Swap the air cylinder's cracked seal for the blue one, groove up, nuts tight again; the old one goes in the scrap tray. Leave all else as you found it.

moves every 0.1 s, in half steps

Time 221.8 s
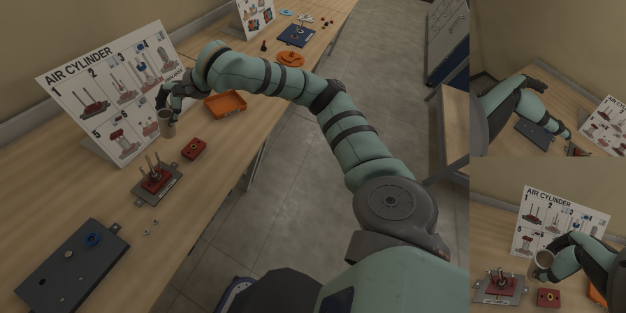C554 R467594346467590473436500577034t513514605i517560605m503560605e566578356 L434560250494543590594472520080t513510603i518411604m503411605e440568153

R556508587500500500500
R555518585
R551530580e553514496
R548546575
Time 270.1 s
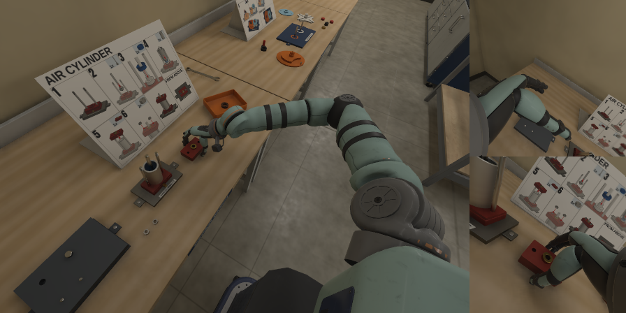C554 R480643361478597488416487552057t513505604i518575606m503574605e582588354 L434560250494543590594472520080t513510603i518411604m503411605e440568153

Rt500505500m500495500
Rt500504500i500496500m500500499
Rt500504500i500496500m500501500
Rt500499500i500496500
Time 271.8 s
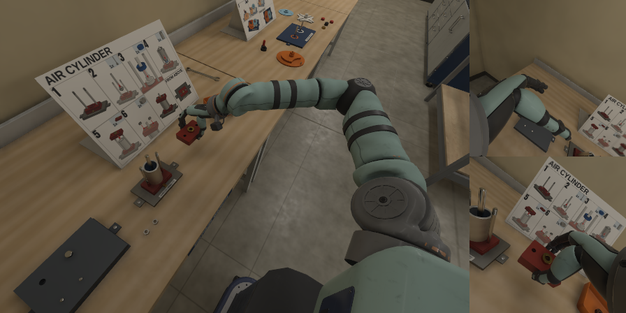C554 R479619359477597488416487552045t513512604i518569605m503569605e583575355 L434560250493543590594472520080t513510603i518411604m503411605e440568153

R463428446
R453446433
R450460426
R449470424
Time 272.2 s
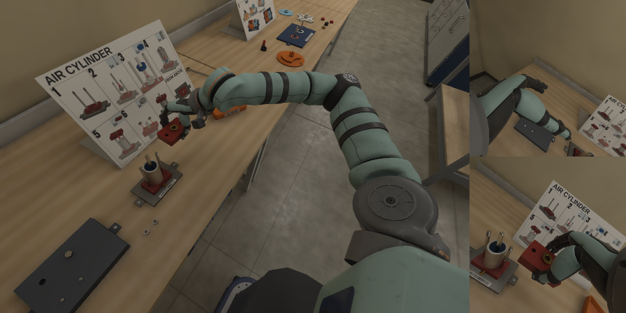C554 R470608348478597488416487552045t513512604i518569605m503569605e571574356 L434560250493543590594472520080t513510603i518411604m503411605e440568153

R453478429
R460486439500498500500
R466494447500496500500
R473498455
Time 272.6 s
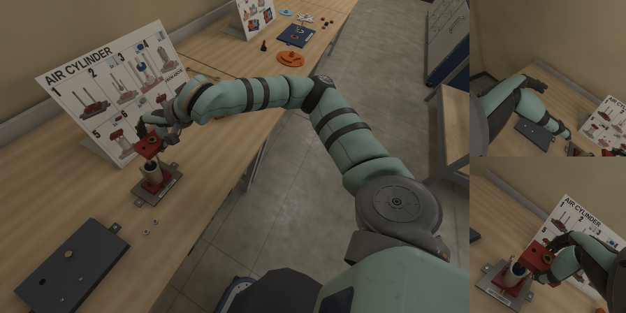C554 R459605333478597488415487551045t513512604i518569605m503569605e557576354 L434560250493543590594472520080t513510603i518411604m503411605e440568153

R480498465501498502500
R489496481
hold
hold
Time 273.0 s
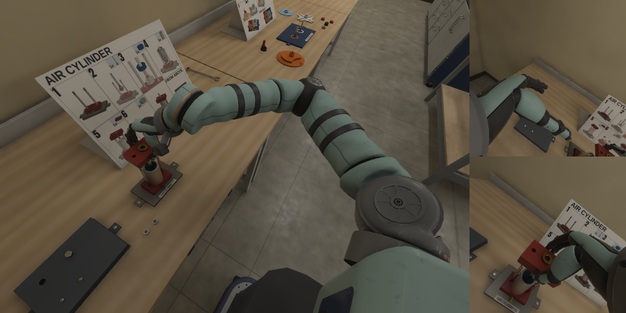C554 R455605328478597488415487551045t513512604i518569605m503569605e553577353 L434560250494543590594472520080t513510603i518411604m503411605e440568153

hold
hold
hold
R503496501
hold
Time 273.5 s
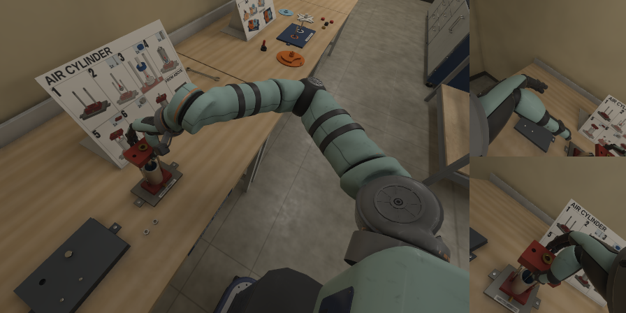C554 R455605328478597488415487550045t513512604i518569605m503569605e553577353 L434560250494543590594472520080t513510603i518411604m503411605e440568153

hold
R504496498
R504498498499500498500
R504504498500498496500
R503506497502498495500
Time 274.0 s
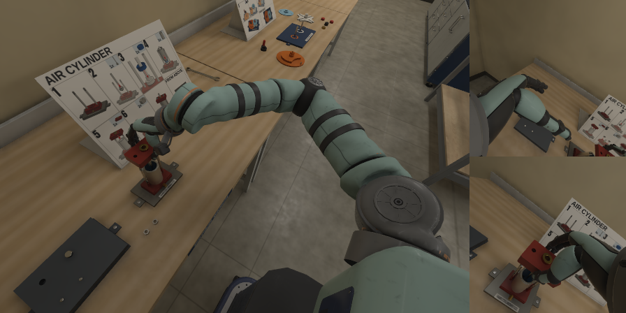C554 R456606328479597487414488550045t513512604i518569605m503569605e553577353 L434560250494543590594472520080t513510603i518411604m503411605e440568153

R501508497
R502508499501500497500
R504506498
R504506498
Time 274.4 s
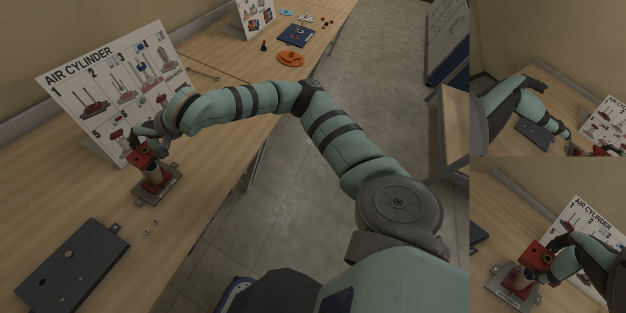C554 R456608328482598488414490550045t513512604i518569605m503569605e552578353 L434560250494543590594472520080t513510603i518411604m503411605e440568153

R502506499
R502506499
R502506499
R502508499
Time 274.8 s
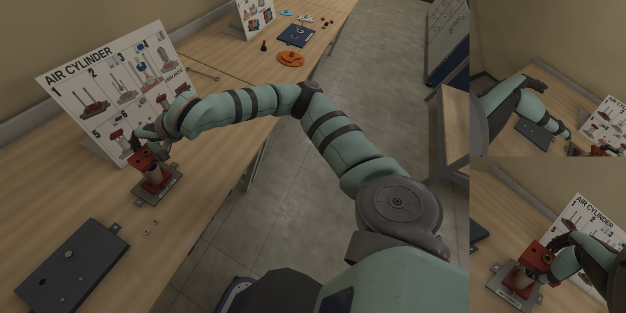C554 R456611328482598488414490550045t513512604i518569605m503569605e552579353 L434560250494543590594472520080t513510603i518411604m503411605e440568153

R504508498
R504506498
R502506499
R502508499
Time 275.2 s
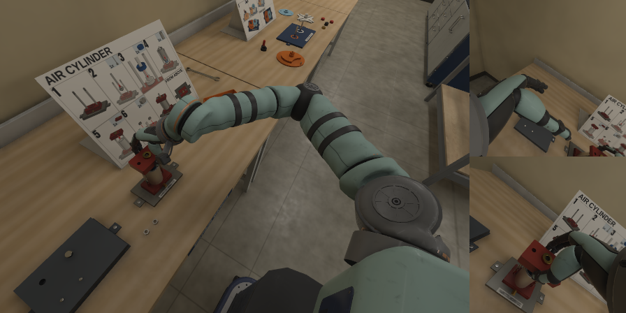C554 R456613328482598488414490550045t513512604i518569605m503569605e552581353 L434560250494543590594472520080t513510603i518411604m503411605e440568153

R502508499
R502506499
R504506498
R504508498
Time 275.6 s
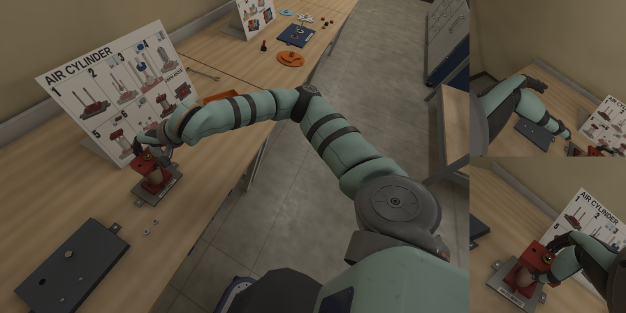C554 R456616328482598488414490550045t513512604i518569605m503569605e553582353 L434560250494543590594472520080t513510603i518411604m503411605e440568153

R502508499
R502506499
R504506498
R504508498
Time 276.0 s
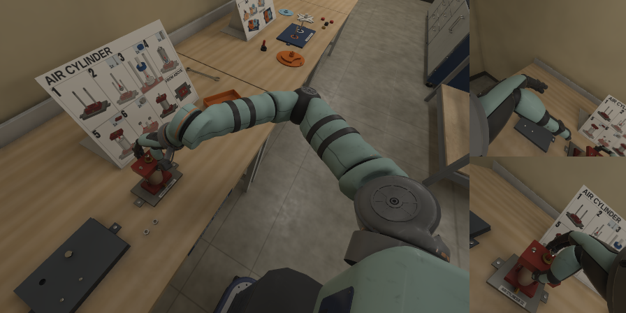C554 R456618328482598488414490550045t513512604i518569605m503569605e553584353 L434560250494543590594472520080t513510603i518411604m503411605e440568153

R502508499
hold
hold
R504498498t502518497i499488499m501493499
Rt501507500i499496500m500497500
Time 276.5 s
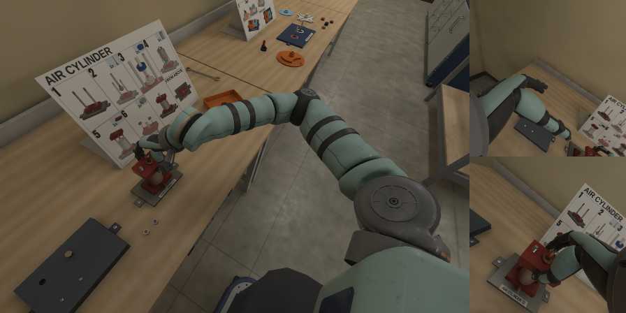C554 R456620328481598488414490550045t513512604i518569605m503569605e553585353 L434560250494543590594472520080t513510603i518411604m503411605e440568153

R502498499t500499500i500501500m500501500
Rt500499500
Rt500499500i500502500m500502500
Rt500498500i500502500m500502500
Rt500494500i500505500m500505500
Rt500489500i500509500m500509500
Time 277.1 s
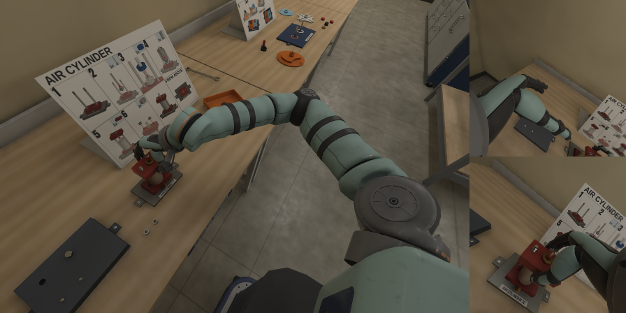C554 R456620328482598488414490550056t513506605i518574605m503574605e553585353 L434560250494543590594472520080t513510603i518411604m503411605e440568153

Rt500492500i500506500m500506500
hold
hold
hold
R502494499
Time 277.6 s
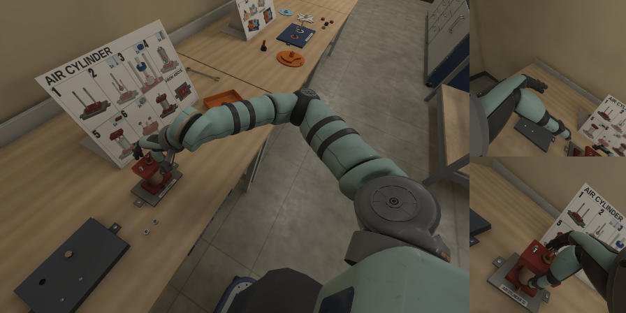C554 R456620328482598488414490550067t513500605i518579605m503579605e553585353 L434560250494543590594472520080t513510603i518411604m503411605e440568153

R502476499
R503454497t500498500i500502500m500502500
R505442487502496499500
R508440474505492496500
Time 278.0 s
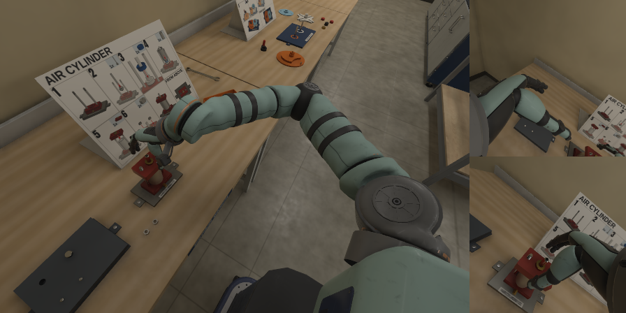C554 R456611327482598489413490548070t513498605i518581605m503580605e552580353 L434560250493543590594472520080t513510603i518411604m503411605e440568153

R515460454507488490500
R518482437510484487500
R516494443508484488500
R512496458507488490500
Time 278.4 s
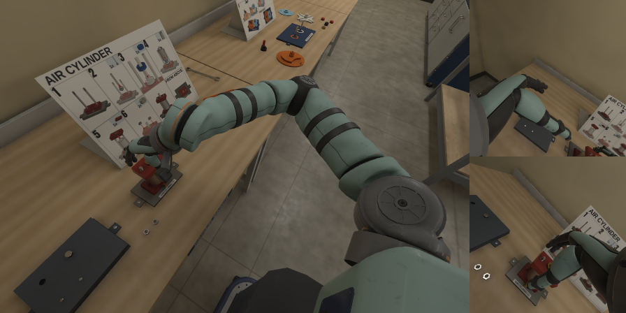C554 R459607315492599494408495538071t513498605i518581605m503580605e547575352 L434560250494543590594472520080t513510603i518411604m503411605e440568153

R509498476
hold
R503496501500498500500
R503496501
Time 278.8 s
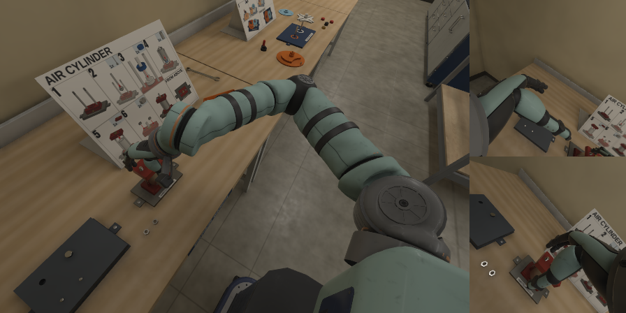C554 R460607314493600495407495536071t513498605i518581605m503580605e546575351 L434560250494543590594472520080t513510603i518411604m503411605e440568153

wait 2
Ri499501500m500496499
Rt500497500i498504500m500483494
Rt499494499i496506499m501464479
Rt500493499i496506499m502463467
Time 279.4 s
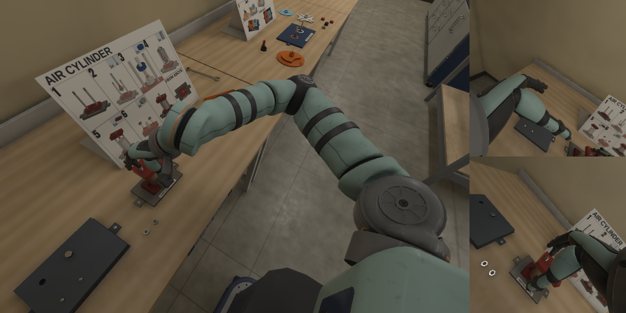C554 R460607314493600495407495535066t513495604i516585605m504560598e546575351 L434560250494543590594472520080t513510603i518411604m503411605e440568153

Rt500495499i497504499m501477465
Rm501491478
hold
Rm500499497
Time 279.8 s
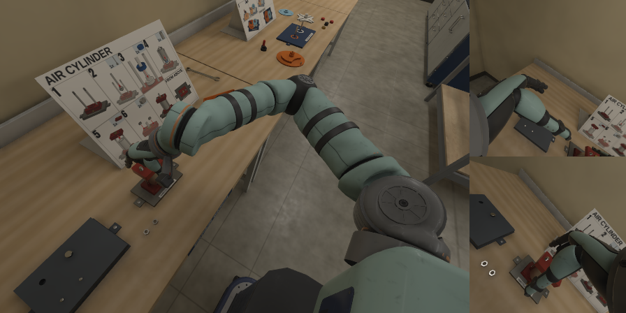C554 R460607314493600495407495536061t513490603i513589604m505537565e546575351 L434560250494543590594472520080t513510603i518411604m503411605e440568153

R501500497t500502501i500498501
R502518484501498497500t500507501i500493501m500500499
R502542466505494496500t500510498i500488495
R503562453507490495500t500511493i500488491
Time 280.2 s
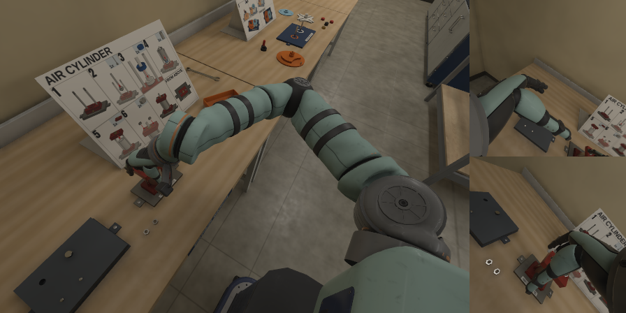C554 R460612310495600496406497533051t512495604i513580605m505537563e543577350 L434560250493543590594472520080t513510603i518411604m503411605e440568153

R503572448506488493500t500508494i500489487
R503568457504490494500i500490491
R501560469503494497500t496498492i501490495
R502552479i501490499
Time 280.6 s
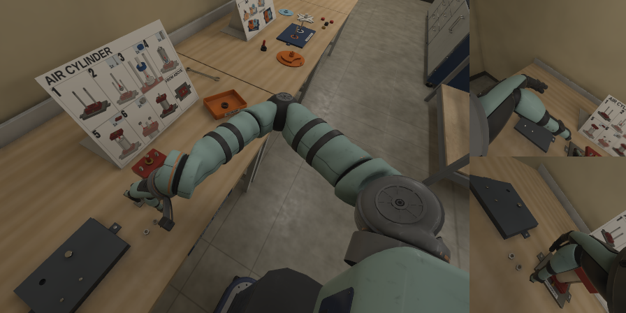C554 R460628301500600499404500527031t514508604i513566592m505537563e538586347 L434560250494543590594472520080t513510603i518411604m503411605e440568153

R501550487502498499500t499500488i501495500
R500546491t499507492i500495500
R499538494t500510495
R500522496t501510498
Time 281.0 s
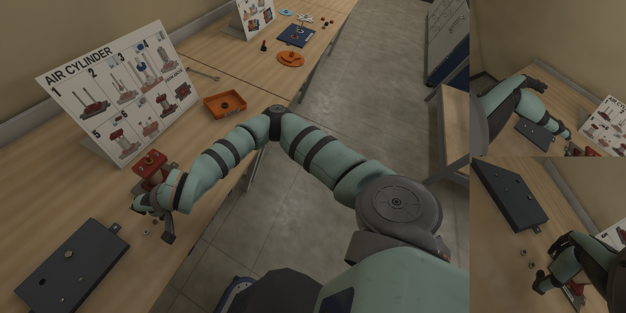C554 R460638299500600500403500526023t513513591i514558592m505537563e537593345 L434560250493543590594472520080t513510603i518411604m503411605e440568153

R502506499t501505499i500499500
hold
Rt500502500
Rt500503500
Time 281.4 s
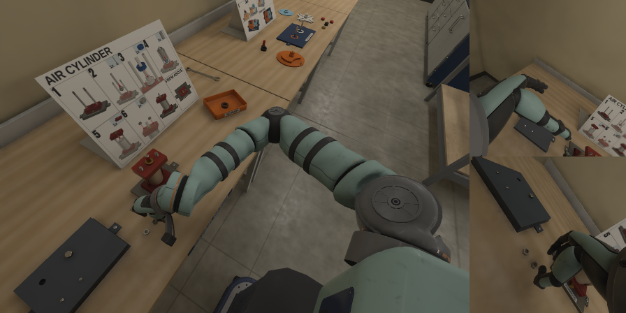C554 R460639299500600500403500526016t514519591i514558592m505537563e537593344 L434560250494543590594472520080t513510603i518411604m503411605e440568153

R502500499t500500499i500498500
R502516499500502500500t500502499i501496499m500500498
R504530498498504501500t500500499i500499500m500500499
R504530498t500503500i500498499e500514496
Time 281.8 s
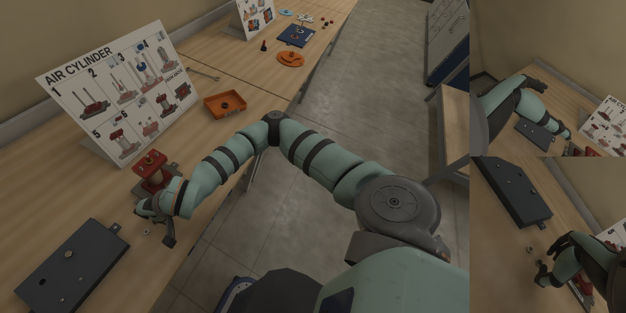C554 R460644299500600499404500528013t514520590i515555591m505537561e537596344 L434560250494543590594472520080t513510603i518411604m503411605e440568153

R504524498500502500500t500501500i499502500m500500501e500510496
R503518501i500502500
R503516501
R502508499
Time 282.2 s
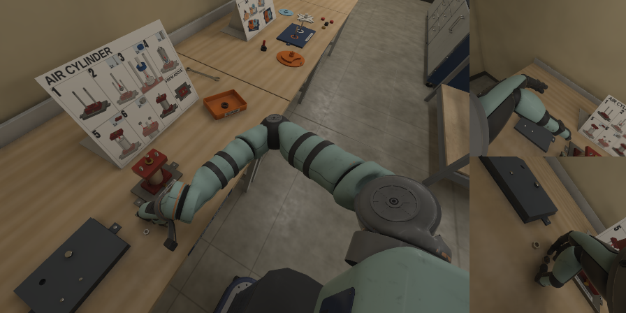C554 R460649299500600500404500528013t514521590i514557591m505537562e538598343 L434560250494543590594472520080t513510603i518411604m503411605e440568153

R502500499
Rt501502501i500498501
Rt501504501i500496501
hold
Rt500504500i500496501
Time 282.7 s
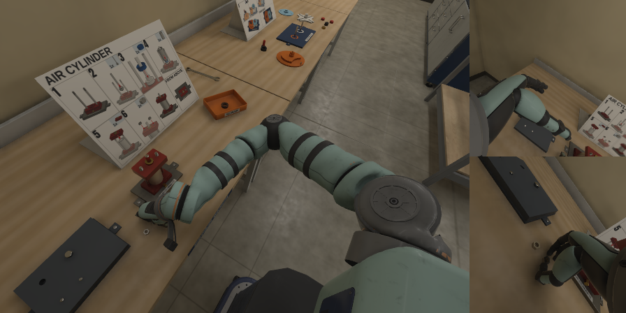C554 R460648299500600500404500528009t515524591i515554591m505537562e538598343 L434560250494543590594472520080t513510603i518411604m503411605e440568153

Ri501495501
hold
Rt500502500i500495500
Rt500498500i500499500
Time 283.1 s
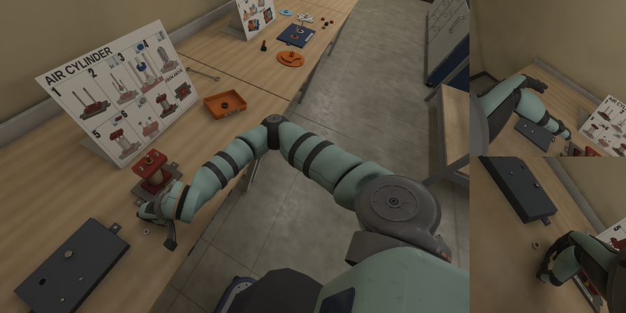C554 R460648299500600500404500528004t515527591i515550592m505537562e537598343 L434560250494543590594472520080t513510603i518411604m503411605e440568153

Rt500501499i500498499m500500499
R503496501t501504497i501495497m500500497
R502488499t501507497i501494497
R502464499m500500497
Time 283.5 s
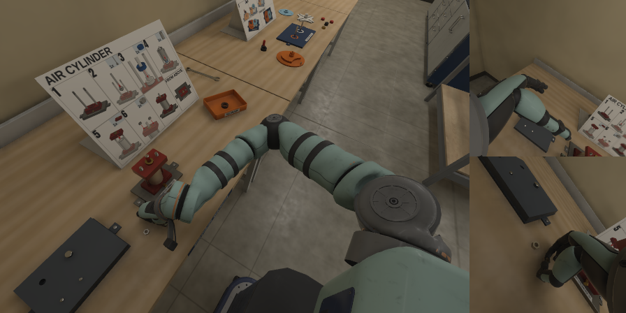C554 R460648299500600500404500528003t515527590i515549591m505537560e537598343 L434560250494543590594472520080t513510603i518411604m503411605e440568153

R503440501t500507497i501493497m500500497
R503420503
R502406505m500500497
R504404518t501507497
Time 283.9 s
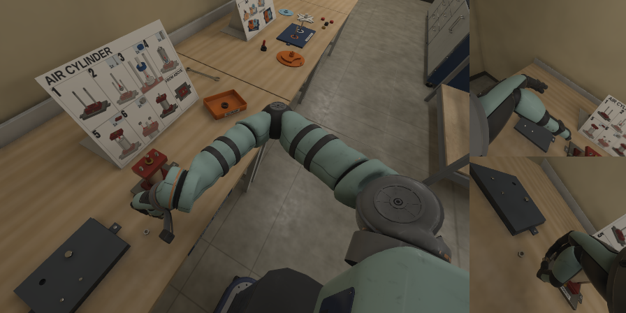C554 R460632300500600500404500528003t514527590i515549591m505537557e537588345 L434560250494543590594472520080t513510603i518411604m503411605e440568153

R504406529
R503414540500496500500m500500498
R500428548500488500500
R492454547500480500500
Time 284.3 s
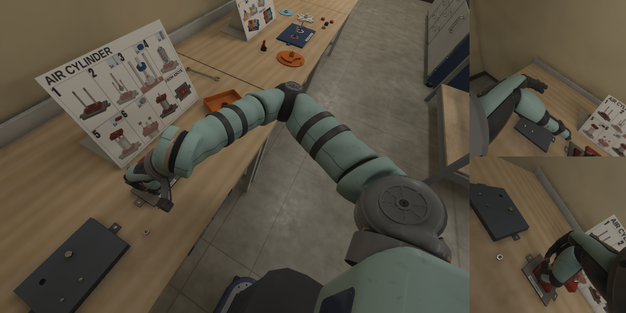C554 R460614308500600500403500524003t515527590i515549591m505537554e541577349 L434560250494543590594472520080t513510603i518411604m503411605e440568153

R487478541500472500500m500501499
R484492538500468500500
R482496534500468500500
R483500531500468500500
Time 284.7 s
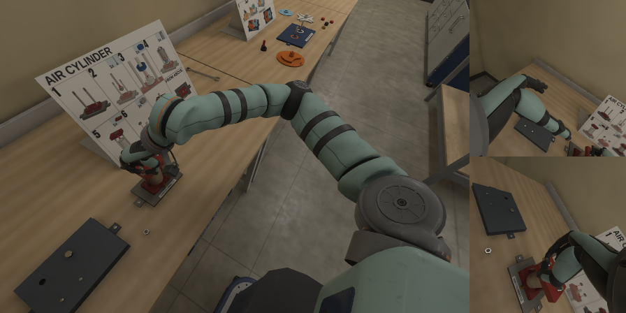C554 R456611316501600499400501502004t515527590i515549591m505538553e545578351 L434560250494543590594472520080t513510603i518411604m503411605e440568153

R483500530501468502500
R483506525501476502500
R484512518501486502500
R490508511
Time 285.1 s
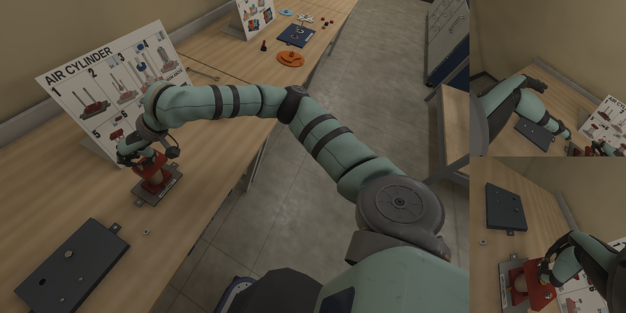C554 R452613322500600499401500483004t515527590i515548591m505538553e544582350 L434560250493543590594472520080t513510603i518411604m503411605e440568153

hold
hold
hold
R503500497
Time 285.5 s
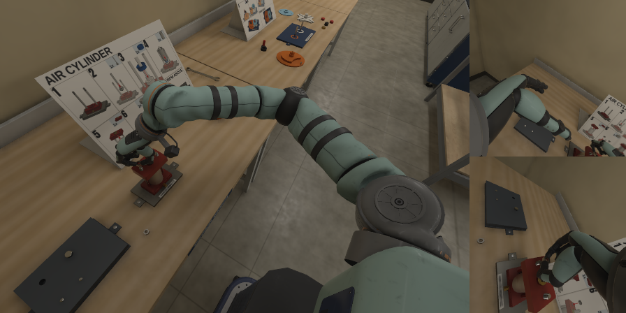C554 R452614323500600500401500483004t515527590i515548591m505538553e544582350 L434560250494543590594472520080t513510603i518411604m503411605e440568153

R501504497
R501508497
R502508499
R504508498
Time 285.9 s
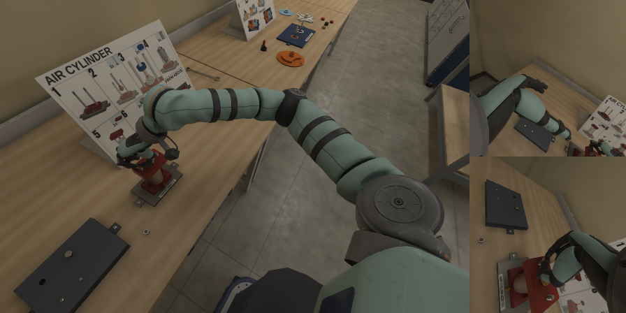C554 R451616323500600500401500483003t515527590i515548591m505538553e544583350 L434560250494543590594472520080t513510603i518411604m503411605e440568153

R504508498
R502508499
R502508499
R502506499
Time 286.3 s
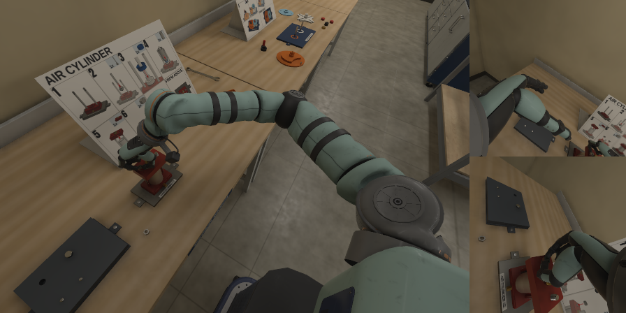C554 R452618322500600500401500483003t515527590i515548591m505538553e544585350 L434560250494543590594472520080t513510603i518411604m503411605e440568153

R502502499
hold
hold
R504500498500538500500t501508497i502491496
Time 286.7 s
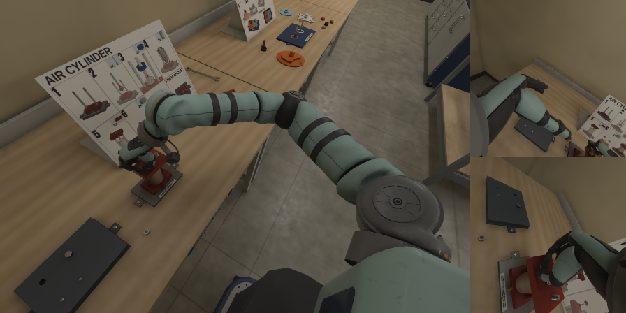C554 R452619323500600500401500487004t515527590i515548591m505538553e544585350 L434560250494543590594472520080t513510603i518411604m503411605e440568153

R504500500499578498500t501510496i502490495
R504500500499594498500i502490494
R504498498500594500500
R504498498503564501500
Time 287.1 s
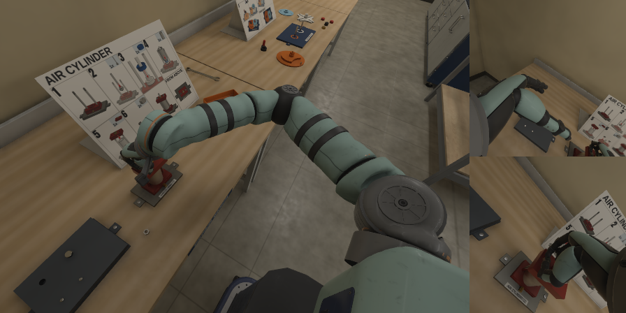C554 R452619323500600499413500550002t513528590i516548591m505538553e539580348 L434560250493543590594472520080t513510603i518411604m503411605e440568153

R504498498503528501500t502507497i501493496
R504498500500506500500t501502499i500497499
R502496499504496498500t500499500i499500500
R501496497516490491500t500499500i499501500
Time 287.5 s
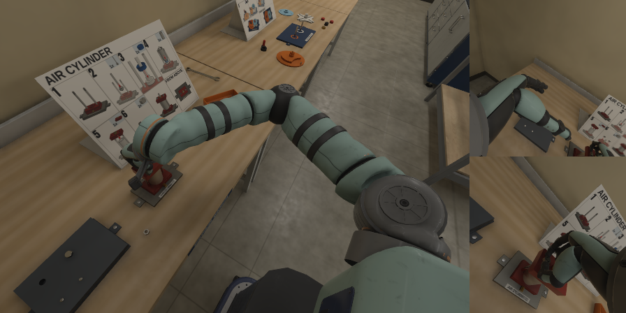C554 R452619323501600502415500553004t513527590i516549591m505538553e537579347 L434560250494543590594472520080t513510603i518411604m503411605e440568153

R503496497526490484500i500500499
R505494502524494485500t500499500i500500499
R508492508517498490500i501500500
R511494510509500496500t500498500
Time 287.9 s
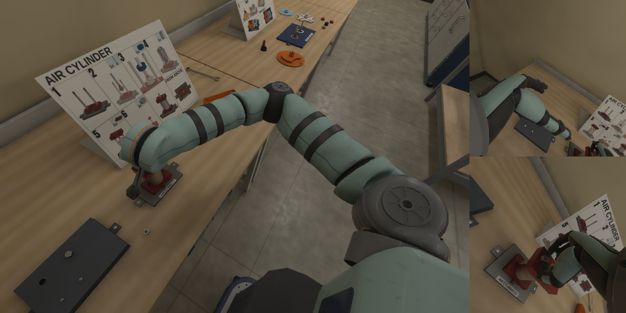C554 R453618324511598517413500550006t513526590i516551591m505538553e533576345 L434560250494543590594472520080t513510603i518411604m503411605e440568153

R510496513t501500500
R505496515t500501500i500500499
R493496510i499501499m500500501
R478498479t501501500i499502500m500499505
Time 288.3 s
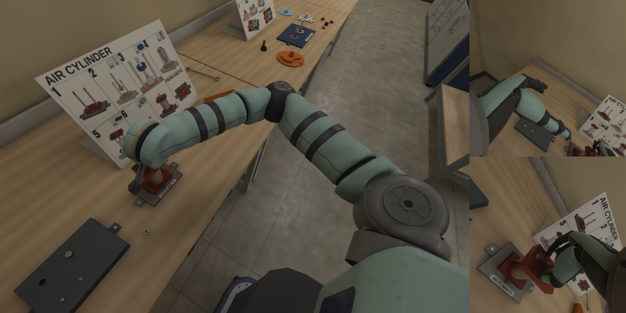C554 R452618326511598518414500550006t513526590i516551591m505538554e533576345 L434560250493543590594472520080t513510603i518411604m503411605e440568153

R470498448i499502501m500500505
R492498447t504501500m500500505
R512498468m500500503
R529496511m500499503
